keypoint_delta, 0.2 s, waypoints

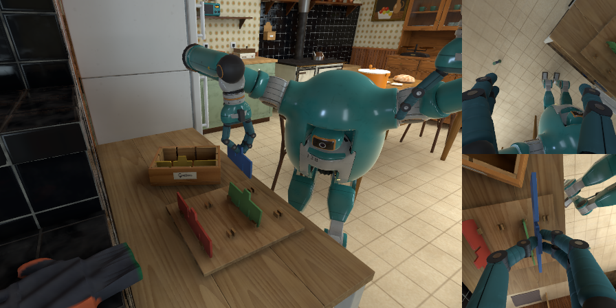R 27 329 708, 12 99 5, 91 -12 39, 0, tips 0 -9 144, 12 8 145, -12 8 145. L 429 163 495, 0 100 0, -91 0 42, 126, tips 0 75 145, 12 -74 147, -12 -74 147. Camera 512, 0 44 90, 100 0 0

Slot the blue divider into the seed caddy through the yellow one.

R453500529500500501501500499t500521488i500482491m500482491 L500500500
